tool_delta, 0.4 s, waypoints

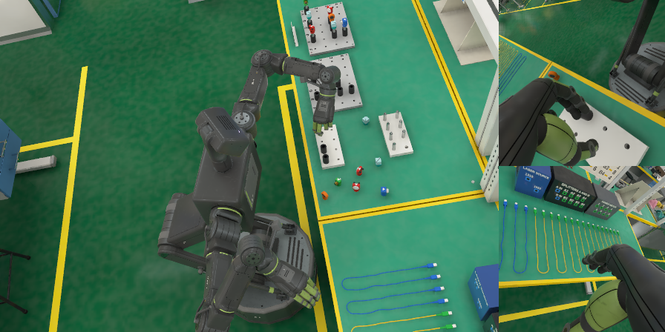R -128 1418 494, 0 100 0, 88 0 -48, 96, tips 15 -12 123, 21 106 124, 4 106 125, -13 107 122, -28 104 102. L -21 1649 1225, 0 100 0, 37 0 93, 36, tips 15 -21 125, 24 -73 125, 6 -72 125, -10 -40 66, -22 -39 59. Camera 1750, -16 83 54, 98 19 0

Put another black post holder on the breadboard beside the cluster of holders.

R500501501500500500500 L454397522501500535501t500500500i500500500m500500500r500500500l500500500
